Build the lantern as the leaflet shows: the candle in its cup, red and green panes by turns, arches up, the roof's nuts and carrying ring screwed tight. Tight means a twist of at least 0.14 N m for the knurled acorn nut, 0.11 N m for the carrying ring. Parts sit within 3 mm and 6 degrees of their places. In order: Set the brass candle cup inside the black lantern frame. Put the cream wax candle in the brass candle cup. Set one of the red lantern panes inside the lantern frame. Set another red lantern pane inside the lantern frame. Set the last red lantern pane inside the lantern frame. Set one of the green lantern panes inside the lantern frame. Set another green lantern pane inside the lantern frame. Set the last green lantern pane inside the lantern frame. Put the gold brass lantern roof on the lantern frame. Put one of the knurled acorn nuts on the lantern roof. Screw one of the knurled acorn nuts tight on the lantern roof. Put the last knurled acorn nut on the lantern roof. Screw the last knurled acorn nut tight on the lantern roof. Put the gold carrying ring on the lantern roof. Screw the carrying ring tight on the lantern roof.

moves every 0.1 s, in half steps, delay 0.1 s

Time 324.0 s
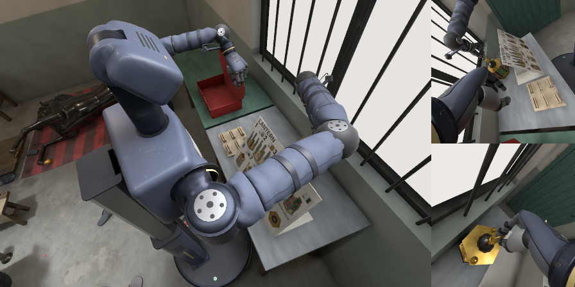C552 R578671382501600500551500414004t513538624i524550626m506565624r490542557l478542551e555607327 L502654450504600494448507585007t516469625i515438626m506456575r490460566l478461560e413610466

Rt501493500i500511501m500507501r500500502l500499501
Rt502483500i500519500m500514501r500500504l501498503
Rt502483500m500511501r500499503l501498506
Rt501490500i500511499m500505500r500499506l500499503
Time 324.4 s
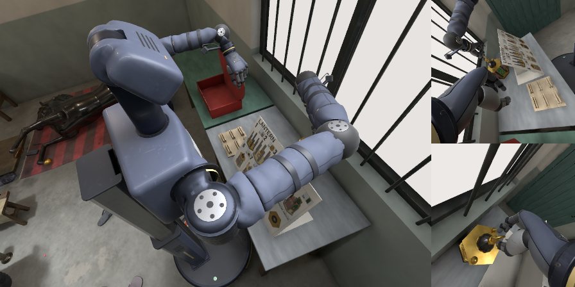C552 R578671382500600500552500414030t514526624i524566626m506578625r490541559l478540553e555607327 L502654450504600494448507585007t516469625i515438626m506456575r490460566l478461560e413610466

Rm500498500l500500502
R500500500500482500500t500500501m500495501r500500504l500500502
R502500501500440500500m500494501r500500502
R503500499500406500500r500500502e527468442
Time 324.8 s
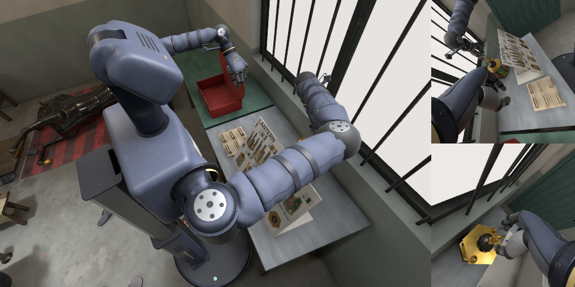C552 R578671383500600500560500420040t515520624i524573625m506577625r490540564l478540557e555607326 L502654451504600494448507585007t516469625i515438626m506456575r490460566l478461560e413610466

R501500498500392500500l500500502
R499498497500390500500e528468418
R498498499500390500500
R500500500500390500500e520482406
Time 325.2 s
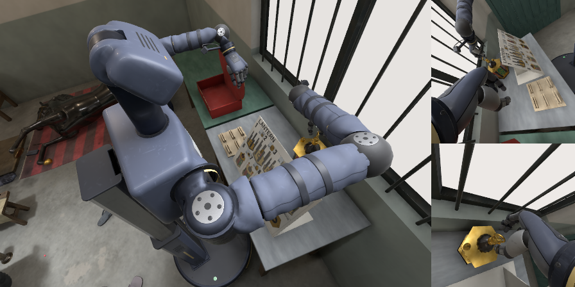C552 R578671383500600499599500487038t515520625i524573625m506574626r490540566l478540559e561600312 L502653450504600494448507585007t516469625i515438626m506456575r490460566l478461560e413610466

R500500500502388501500l501499501
R501500498502392501500e509494409
R501498498502402501500
R501500498501410503500t500503500i500498500m500497500e499480451
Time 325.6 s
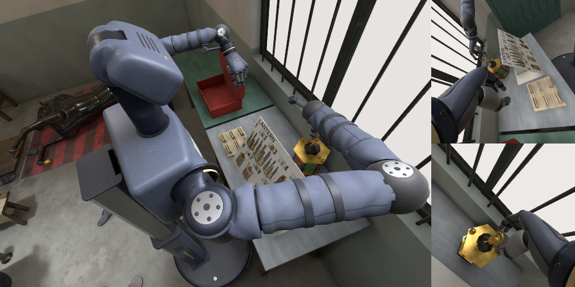C552 R578671383500600499584500555038t515520625i524573625m506574626r490540566l479539560e564598292 L502654450504600494448507585007t516469625i515438626m506456575r490460566l478461560e413610466

R502500501501420503500t500506500i500495500m500494500e497472474
R504498502502432501500m500494500
R504498502502440501500t500505500i500495500m500494500
R504500500502442501500t500500499i500495500m500494499
